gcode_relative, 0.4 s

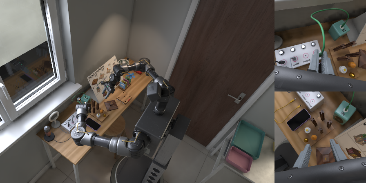R 577 -201 205, 22 36 -91, 86 -51 0, 50. L 666 15 180, 50 -34 -80, -56 -83 0, 9. Base. Camera -43 867 1744, 19 -63 -76, -88 -46 15

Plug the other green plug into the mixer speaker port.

T1 G91 G1 X-0.4 Y0.3 Z-0.3
T2 G91 G1 X10.3 Y-6.5 Z-31.1 A0.3 B-0.1 C12.0 S4.4
